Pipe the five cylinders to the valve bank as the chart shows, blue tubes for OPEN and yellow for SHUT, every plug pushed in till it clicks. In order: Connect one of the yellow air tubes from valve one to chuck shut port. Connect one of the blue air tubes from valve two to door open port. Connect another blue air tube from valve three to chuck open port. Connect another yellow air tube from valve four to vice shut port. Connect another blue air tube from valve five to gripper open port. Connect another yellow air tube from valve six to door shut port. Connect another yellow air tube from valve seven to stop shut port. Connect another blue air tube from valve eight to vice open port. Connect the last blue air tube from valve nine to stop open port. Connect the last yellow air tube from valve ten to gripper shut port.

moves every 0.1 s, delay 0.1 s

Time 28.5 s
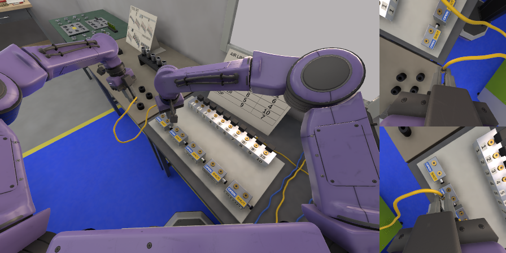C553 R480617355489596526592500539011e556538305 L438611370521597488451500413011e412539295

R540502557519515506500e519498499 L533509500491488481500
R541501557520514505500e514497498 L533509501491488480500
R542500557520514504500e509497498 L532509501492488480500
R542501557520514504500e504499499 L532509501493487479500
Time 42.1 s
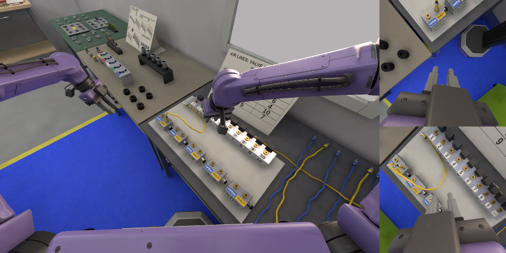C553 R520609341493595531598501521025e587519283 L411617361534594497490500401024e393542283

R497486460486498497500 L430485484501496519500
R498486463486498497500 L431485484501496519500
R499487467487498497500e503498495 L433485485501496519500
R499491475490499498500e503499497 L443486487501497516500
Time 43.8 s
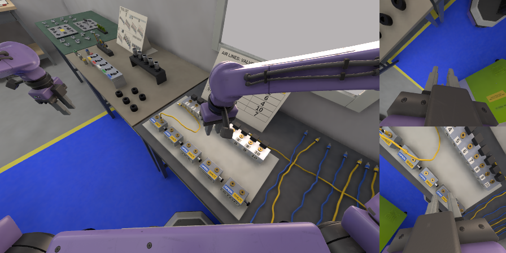C553 R519602323497600509597500525025e588516280 L375608352500600500497500400024e388533270

L502499501 B500500435
B500500429
B500500423
R501500500500501500500 L501500501 B500500419
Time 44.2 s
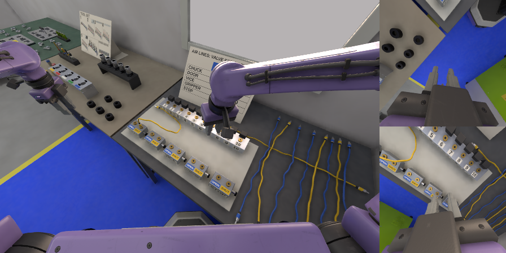C553 R520602322497600509597500525025e587516281 L375608352500600500497500400024e388533268

B501500417
B501500417
B500500419
R500500499 B500500423
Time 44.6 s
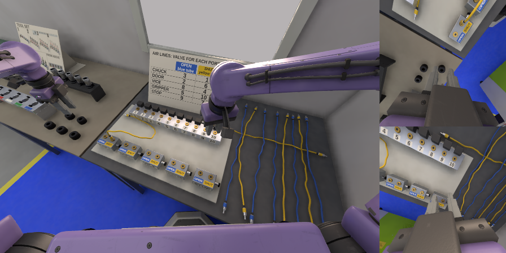C553 R520602322497600509597500524025e587516281 L375608352500600500497500400024e388533268

L500499498 B500500429
B500500436
L499500499 B500500444
R499500500 B500500454
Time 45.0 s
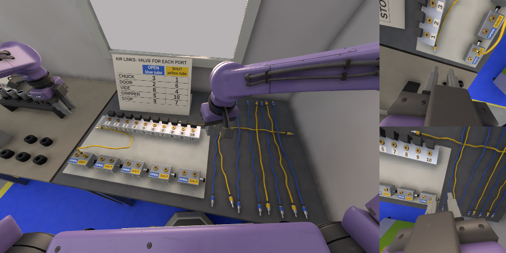C553 R520602322497600509597501524025e589516279 L375608352500600500497500400024e389533272

L498500499 B500500466
B500500478
R498500499500499500500 B500500490
L498500498
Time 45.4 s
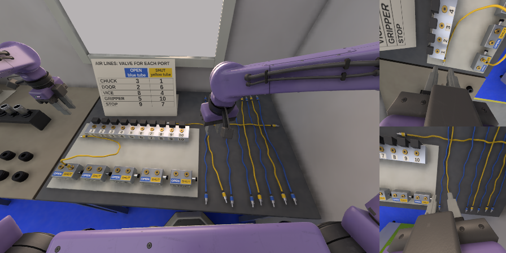C553 R520602322497600509597501524025e588516279 L374608352500600500497500400024e389533271

hold
hold
hold
hold
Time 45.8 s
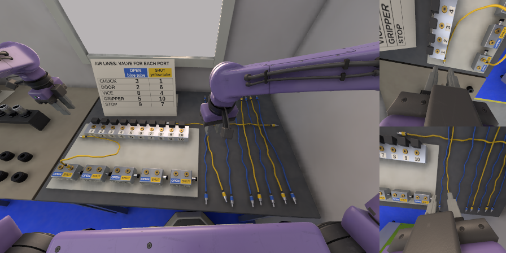C553 R519602322497600509597501525025e589516279 L374608352500600500497500400024e389533271

L497506499
L492514498
L484527497500499500500
L479537495
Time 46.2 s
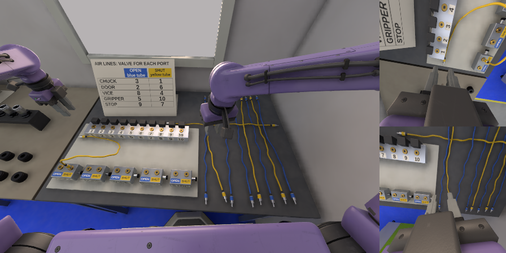C553 R519602322497600509597501525025e588516279 L373610351500600500497500400024e388534271

L475544494
L475547493500499500500
L477548493
L480548494
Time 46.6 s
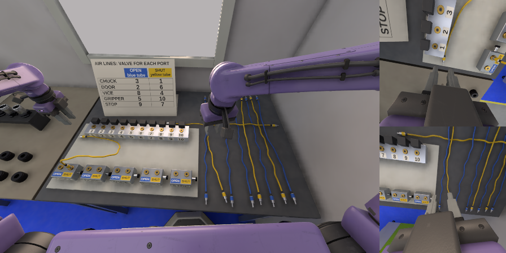C553 R519602322497600509597501525025e589516279 L365624350500600500498500400024e385540273

L486549496
L491549498
L496542499501499500500
L499533500
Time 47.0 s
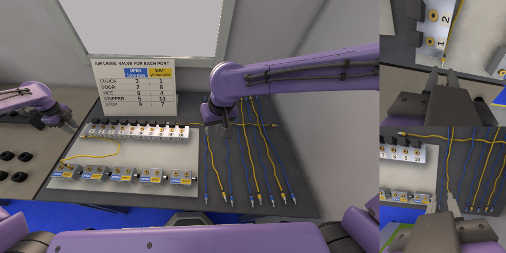C553 R519602322497600509597501525025e589516279 L361640348500600500498500400024e384548276

L500520500
hold
hold
hold
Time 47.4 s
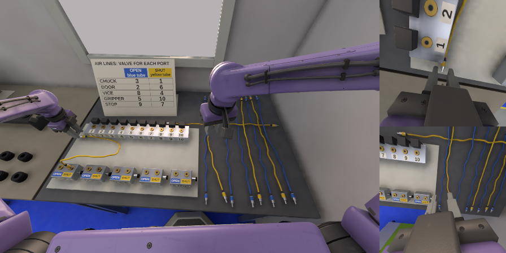C553 R519602322497600509597501525025e589516279 L361647348501600501499501400024e383552278

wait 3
L501502500
L501506500
L502512500
L502516500
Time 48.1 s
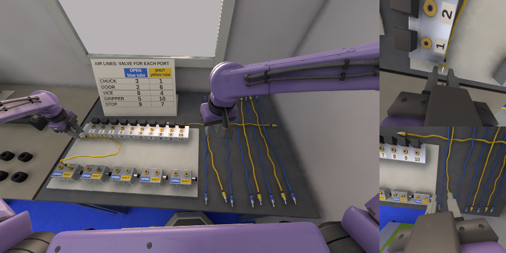C553 R519602322497600509597501525025e589516279 L361648348500600501499501400024e383552278

L502516500
L501513500
hold
hold
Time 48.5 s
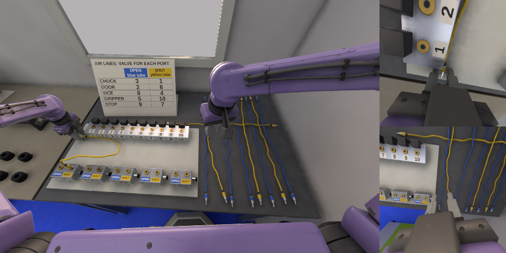C553 R519602322497600509597501525025e589516279 L361653348501600500499500400024e384554280

hold
L500500499500500501485
hold
L500500500
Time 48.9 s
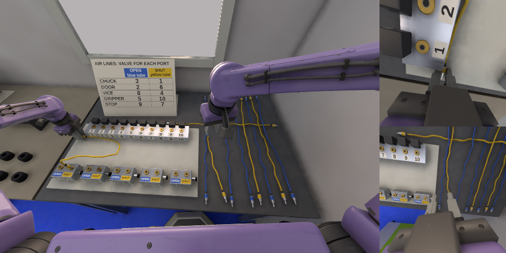C553 R519602322497600509597501525025e589516279 L361653348500600501499501400012e384555280

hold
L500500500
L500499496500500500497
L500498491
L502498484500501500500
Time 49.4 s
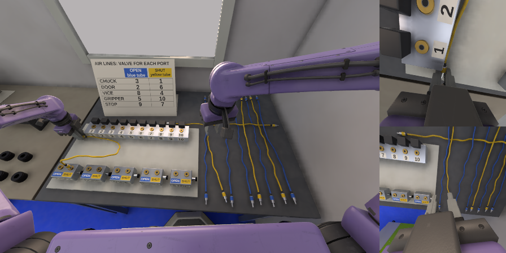C553 R519602322497600509597501525025e589516279 L361653348500600501499501400012e384554280

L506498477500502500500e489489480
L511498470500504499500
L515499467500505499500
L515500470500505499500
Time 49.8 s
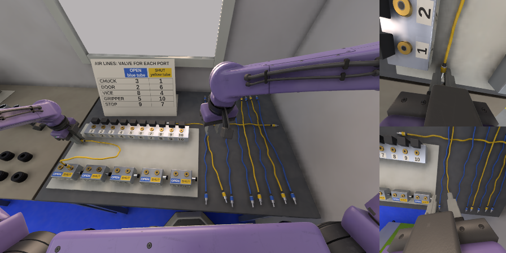C553 R519602322497600509597501525025e589516279 L363653340500600501497501400012e381551274

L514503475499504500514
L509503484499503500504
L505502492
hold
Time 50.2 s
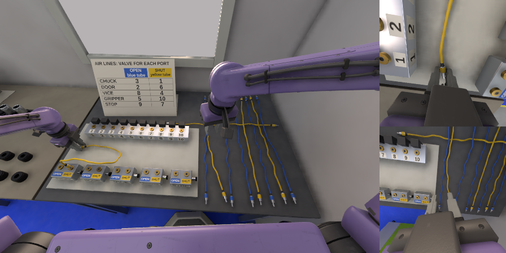C553 R519602322497600509597501525025e589516279 L367653333500600501492501400017e379547268

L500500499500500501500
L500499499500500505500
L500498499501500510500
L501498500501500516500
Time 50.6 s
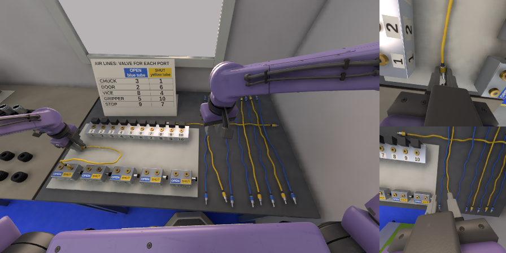C553 R519602322497600509597501525025e589516279 L367654332498600501492500400017e379546267

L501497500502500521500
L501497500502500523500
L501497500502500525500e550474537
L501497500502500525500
